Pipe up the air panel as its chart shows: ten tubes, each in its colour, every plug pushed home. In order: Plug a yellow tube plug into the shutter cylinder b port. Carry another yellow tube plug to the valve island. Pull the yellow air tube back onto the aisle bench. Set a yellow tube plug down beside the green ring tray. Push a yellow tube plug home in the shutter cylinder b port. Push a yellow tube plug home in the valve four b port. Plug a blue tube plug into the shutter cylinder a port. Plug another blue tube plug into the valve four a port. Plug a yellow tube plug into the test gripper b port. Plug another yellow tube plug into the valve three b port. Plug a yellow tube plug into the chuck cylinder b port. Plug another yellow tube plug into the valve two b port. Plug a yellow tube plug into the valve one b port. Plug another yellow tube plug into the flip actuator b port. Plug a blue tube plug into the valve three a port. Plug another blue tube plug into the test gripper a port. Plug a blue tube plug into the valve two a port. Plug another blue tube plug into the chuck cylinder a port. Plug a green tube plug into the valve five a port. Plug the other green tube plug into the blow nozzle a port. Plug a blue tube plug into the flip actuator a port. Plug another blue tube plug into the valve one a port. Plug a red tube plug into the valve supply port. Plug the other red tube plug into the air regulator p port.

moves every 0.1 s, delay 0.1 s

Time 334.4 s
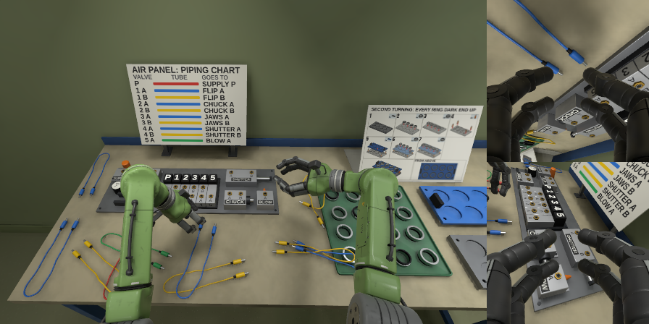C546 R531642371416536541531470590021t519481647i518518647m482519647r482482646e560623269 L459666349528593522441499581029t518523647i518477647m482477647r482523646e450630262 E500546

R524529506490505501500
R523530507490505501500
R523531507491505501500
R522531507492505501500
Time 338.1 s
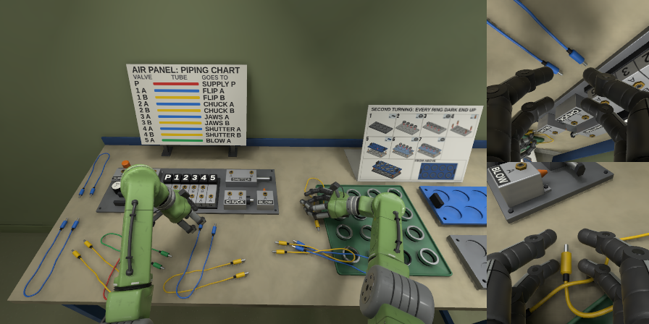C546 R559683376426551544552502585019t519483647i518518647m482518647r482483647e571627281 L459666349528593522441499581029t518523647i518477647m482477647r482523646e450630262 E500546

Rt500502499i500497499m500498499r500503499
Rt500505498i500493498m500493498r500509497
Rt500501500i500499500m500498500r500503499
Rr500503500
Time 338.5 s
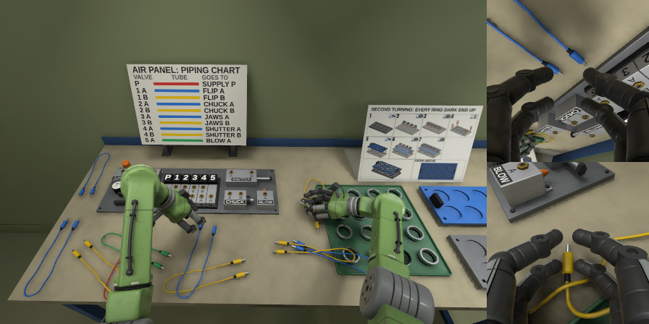C546 R559683376426551544552502585007t519489646i518512646m482513646r482486647e571627281 L459666349528593522441499581029t518523647i518477647m482477647r482523646e451630262 E500546

Rt500498501
hold
Rm500499500
Rm500498500r500503499
R500500500
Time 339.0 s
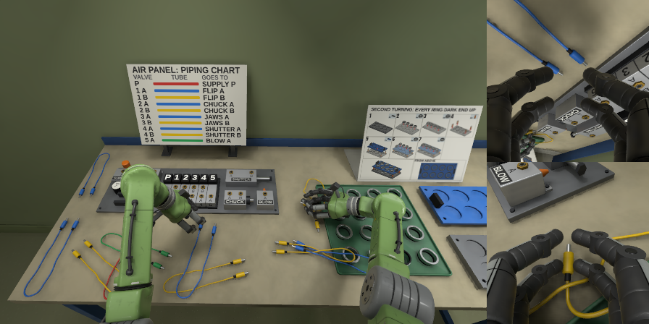C546 R559683376426551544552502585008t519488647i518512646m482513647r482487647e571627281 L459666349528593522441499581029t518523647i518477647m482477647r482523646e450630262 E500546

R499498500r500504499
R499494500
R499490499
R499488499
R499489498m500497499r500504499
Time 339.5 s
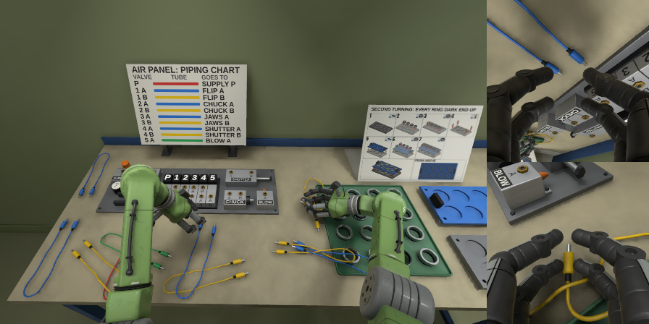C546 R559681376426551544552502585008t519488647i518512646m482513647r482488647e570626280 L459666349528593522441499581029t518523647i518477647m482477647r482523646e450630261 E500546

R499488500501500501500
R499489500502500502500
R498490500502500503500m500499500r500501500
R498491500502500504500m500501500r500498500
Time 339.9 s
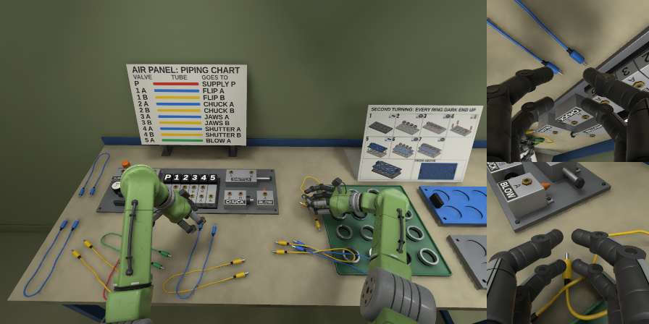C546 R559677376425549545552501585008t519488647i518512646m482511646r482491646e570626279 L459666349528593522441499581029t518523647i518477647m482477647r482523646e450630262 E500546

R497491500503500505500
R497490500504500505500r500498500
R497491499503500504500
R498493500502500504500
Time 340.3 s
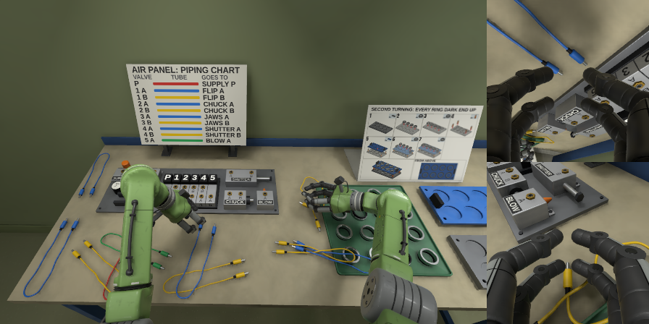C546 R558673376423543547552501585008t519488647i518512646m482511646r482489646e570626279 L459666349528593522441499581029t518523647i518477647m482477647r482523646e450630261 E500546

R498496500502500503500
hold
hold
hold
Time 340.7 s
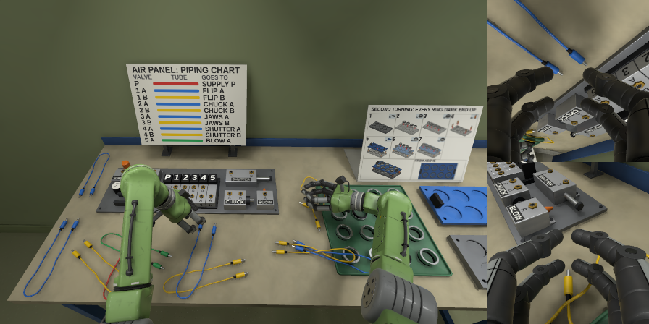C546 R557671377421539548552501585008t519488647i518512646m482512646r482489646e570626279 L459666349528593522441499581029t518523647i518477647m482477647r482523646e450630262 E500546

R499501498t500494500i500506500m500506500r500494500
R500504498500500501500t500493500i500507500m500507500r500493500
R500507498501501501500
R500509499501501501500
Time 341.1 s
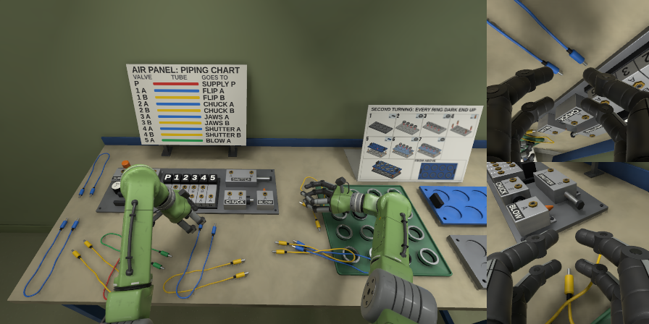C546 R557672377421538548552502585018t519482647i518517646m482517646r482484646e571626279 L459666349528593522441499581029t518523647i518477647m482477647r482523646e450630262 E500546

R499511498501501501500
R500510499501500501500
R500510498501500501500
R500509499
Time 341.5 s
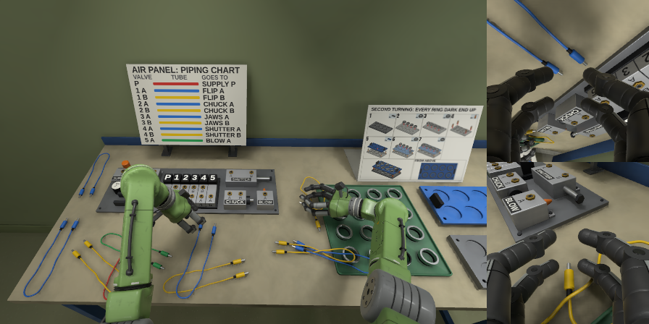C546 R557677377420536549553501585021t519481647i518519647m482518647r482482646e571628279 L459666349528593522441499581029t518523647i518477647m482477647r482523646e450630262 E500546

R500510498
R500509498
R502508497
R504506496
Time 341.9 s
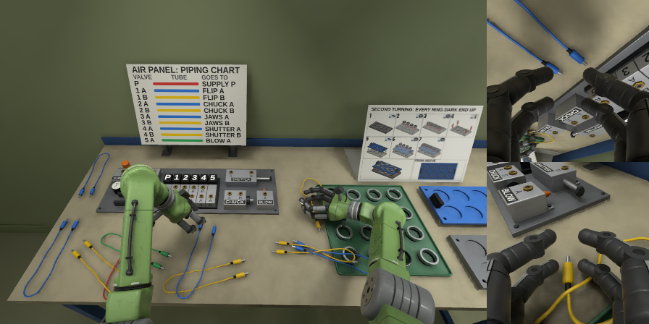C546 R557681376420535549553501585021t519481647i518519647m482518647r482482646e572629280 L459666349528593522441499581029t518523647i518477647m482477647r482523646e450630261 E500546

R505503496
R504501496
hold
hold
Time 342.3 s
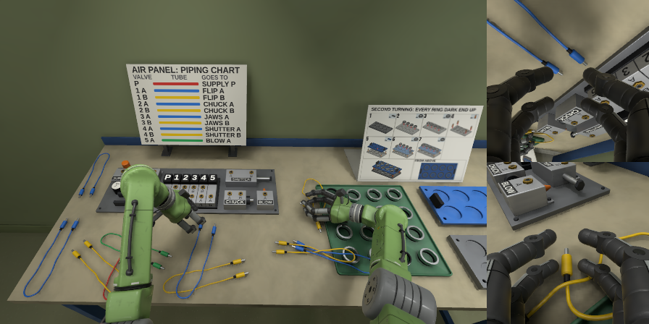C546 R559683375420535549553501585021t519481647i518519647m482518647r482482646e573629280 L459666349528593522441499581029t518523647i518477647m482477647r482523646e450630261 E500546

hold
hold
R501501497
R501502496t500503500i500497500m500497500r500502500
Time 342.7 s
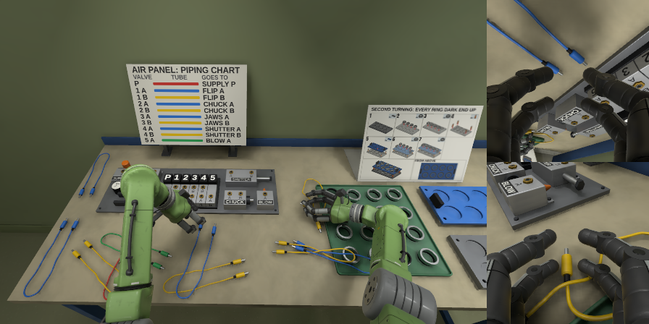C546 R559683375420535549553501585021t519481647i518519647m482518647r482482646e573629280 L459666349528593522441499581029t518523647i518477647m482477647r482523646e450630261 E500546

Rt500505500i500495500m500495500r500504500
Rt500505500r500504500
R500500498t500505500i500495500m500494500r500505500
Rt500505500i500495500m500494500r500505500
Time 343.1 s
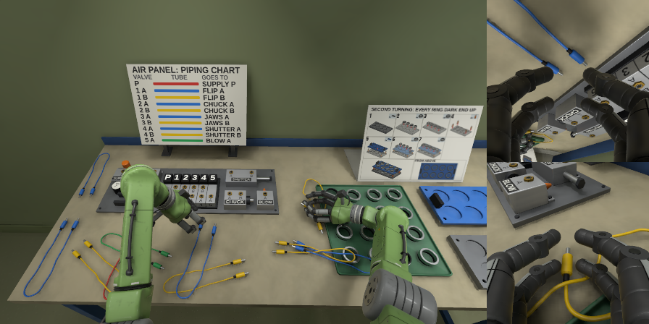C546 R560683374421535549553501585012t519486647i518514647m482516647r482485646e573629280 L459666349528593522441499581029t518523647i518477647m482477647r482523646e450630262 E500546

Rt500505500i500495500m500494500r500505500
Rt500505500i500495500m500493499r500500499
Rt500505500i500495500m500498499r500500499
Rt500505500i500495500
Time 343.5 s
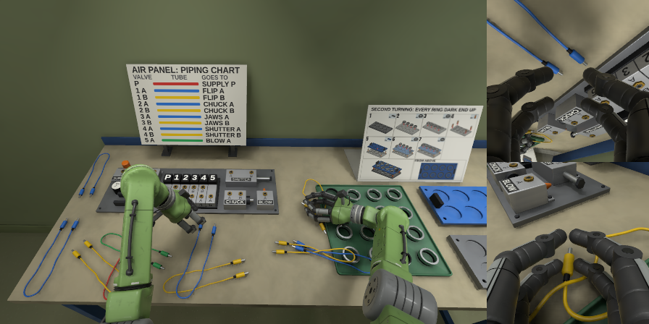C546 R560683374421535549553501585000t519493647i518509647m482512648r482486647e573629280 L459666349528593522441499581029t518523647i518477647m482477647r482523646e450630262 E500546

Rt500505500i500495500r500501500
Rt500506499i500494499
Ri500492499
Rt500506497i500491496m500492497r500506498
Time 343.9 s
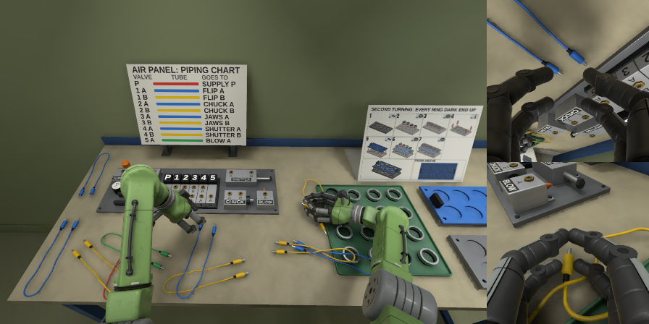C546 R560683374421535549553501585000t519495648i518508648m482513647r482486647e573629280 L459666349528593522441499581029t518523647i518477647m482477647r482523646e450630262 E500546

Rt500509495i500486493m500487495r500511496
R499498499t500510495i500486493m500487495r500512496
R499496499r500511496
R500493499
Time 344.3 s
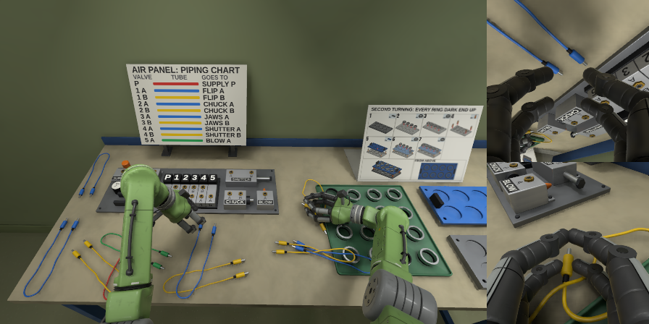C546 R560683374421536549553501585000t519496647i518507648m482511647r482487647e573629280 L459666349528593522441499581029t518523647i518477647m482477647r482523646e450630262 E500546

R500493499
R499495499
hold
hold
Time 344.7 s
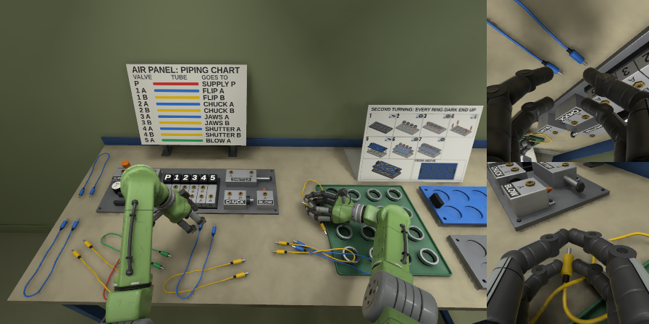C546 R560681374421535549553501585000t519496647i518507648m482511647r482487647e572629279 L459666349528593522441499581029t518523647i518477647m482477647r482523646e450630262 E500546

hold
R500495499
R500491499
R500490499
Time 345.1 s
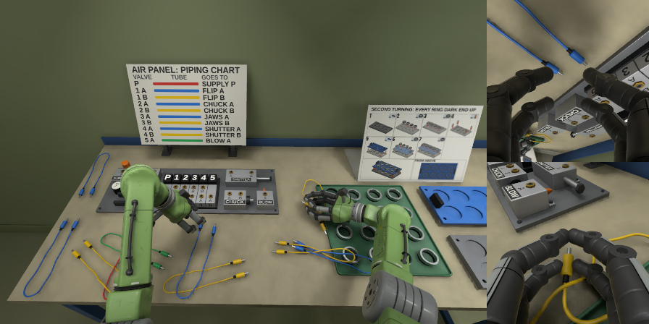C546 R560680374420535549553501585000t519496647i518507648m482511647r482487647e572629279 L459666349528593522441499581029t518523647i518477647m482477647r482523646e450630261 E500546

R500491499
R499494499
hold
hold
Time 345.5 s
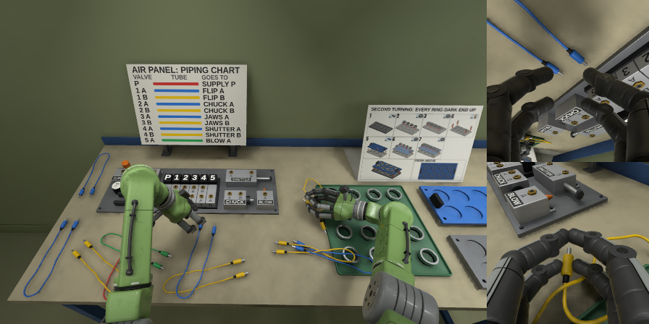C546 R560677374421535549553501585000t519496647i518507648m482511647r482487647e572628278 L459666349528593522441499581029t518523647i518477647m482477647r482523646e450630262 E500546

R500499499
hold
hold
R499494498
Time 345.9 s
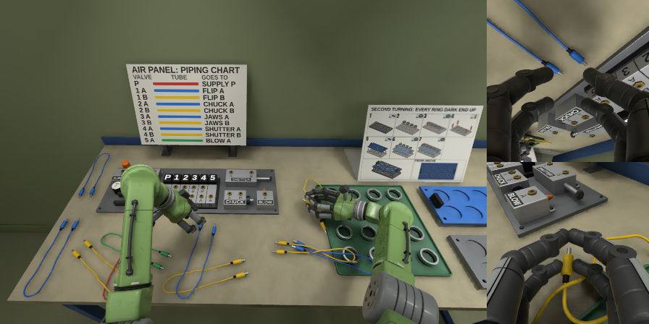C546 R560677374420535549553501585000t519496647i518507648m482511647r482487647e572628278 L459666349528593522441499581029t518523647i518477647m482477647r482523646e450630261 E500546

R499490498
R499487499
R499488499
R500492499
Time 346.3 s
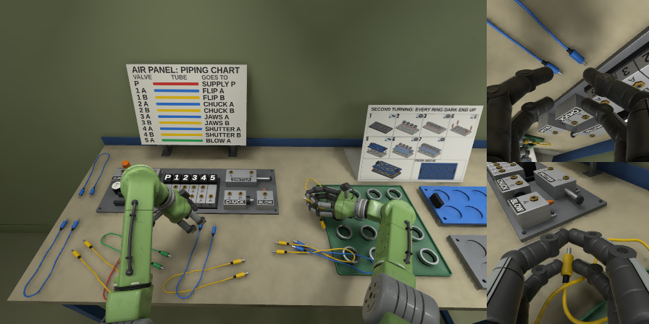C546 R560674374421535549553501585000t519496647i518507648m482511647r482487647e571628277 L459666349528593522441499581029t518523647i518477647m482477647r482523646e450630262 E500546

hold
R500499499
hold
hold
